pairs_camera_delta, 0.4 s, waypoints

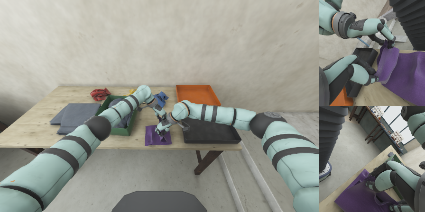R 17 159 599, 0 71 70, -99 10 -10, 0, tips 12 34 103, 18 44 105, 3 46 104. L 11 86 669, 6 69 72, -91 -26 33, 0, tips 12 -32 105, 17 -43 106, 3 -44 105. Base. Head 0 40. Camera 1427, 0 -71 -70

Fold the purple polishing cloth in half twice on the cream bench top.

R: position x=-27 y=+14 z=+11 rotation rx=+1.0 ry=-1.4 rz=-8.5 thumb thumb_x=+2 thumb_y=+8 thumb_z=-3 index index_x=-1 index_y=-6 index_z=-2 middle middle_x=+0 middle_y=-1 middle_z=+0 | L: position x=-28 y=+12 z=+13 rotation rx=+2.1 ry=+8.2 rz=+5.1 grip=+1 thumb thumb_x=+1 thumb_y=-14 thumb_z=-5 index index_x=+0 index_y=+10 index_z=-4 middle middle_x=+1 middle_y=+2 middle_z=-1 | base forward=+0 left=+0 turn_left=+0.0
